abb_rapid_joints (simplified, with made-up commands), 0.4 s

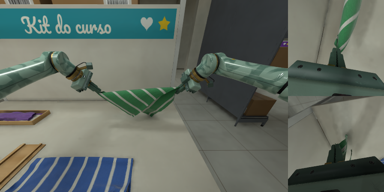R joints 127 34 -100 65 -87 70 -88, 749 -187 1004, 47 42 -78, -86 0 -51, 2. L joints 122 40 -88 60 -95 81 81, 748 256 1010, 46 -42 -78, -86 -1 -51, 2. Torso joints 158. Base. Head 0 26. Camera 246 0 1220, 90 0 -44, 0 -100 0
T_ROB_R: MoveAbsJ [127.3,34.1,-99.9,64.6,-86.9,70.2,-87.8], v10, fine, tool0;
T_ROB_R: g_MoveTo 1.9;
T_ROB_L: MoveAbsJ [122.1,39.7,-88.5,60.5,-95.0,80.8,81.1], v10, fine, tool0;
T_ROB_L: g_MoveTo 1.8;
Set_torso [158.4];
Set_base [0.0,0.0,0.0];
Set_head [0.0,25.9];

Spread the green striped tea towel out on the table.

T_ROB_R: MoveAbsJ [128.8,43.9,-103.3,84.5,-89.2,65.4,-76.0], v200, fine, tool0;
T_ROB_R: g_MoveTo 0.9;
T_ROB_L: MoveAbsJ [120.4,50.5,-88.6,81.0,-97.3,78.2,92.0], v300, fine, tool0;
T_ROB_L: g_MoveTo 0.3;
Set_base [0.1,-0.2,0.0];
Set_head [0.0,26.0];
